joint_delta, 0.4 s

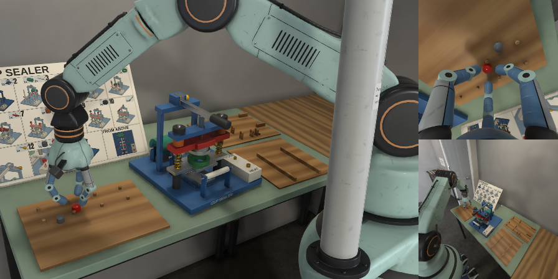R joints -41 55 71 -7 48 22, 448 413 46, 0 0 -100, 92 39 0, 32, tips 0 -24 146, 21 12 146, -21 12 147. Torso joints 280. Base. Camera -325 650 571, 71 -57 -43, -60 -80 7

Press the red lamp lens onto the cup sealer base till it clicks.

R502508505499487500501t500500500i500501500m500500500 B500500500
